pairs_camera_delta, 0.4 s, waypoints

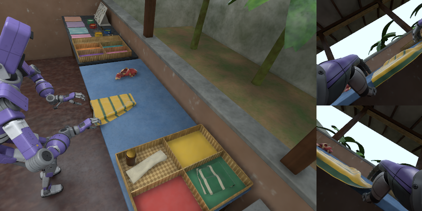R -461 141 1306, 56 20 80, 58 -79 -21, 44, tips 15 17 124, 21 76 126, 4 77 125, -13 77 121. L -643 -33 1466, 68 37 63, -67 66 34, 45, tips 15 -17 125, 21 -77 126, 4 -77 125, -13 -77 122. Base. Camera 1025, 11 -74 -66

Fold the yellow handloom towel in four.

R: position x=+11 y=-4 z=+6 grip=-4 thumb thumb_x=+0 thumb_y=+2 thumb_z=+0 index index_x=+0 index_y=-1 index_z=+0 middle middle_x=+0 middle_y=-1 middle_z=+0 ring ring_x=+0 ring_y=-1 ring_z=+0 | L: position x=+0 y=+0 z=+0 grip=-1 thumb thumb_x=+0 thumb_y=+0 thumb_z=+0 index index_x=+0 index_y=+0 index_z=+0 middle middle_x=+0 middle_y=+0 middle_z=+0 ring ring_x=+0 ring_y=+0 ring_z=+0
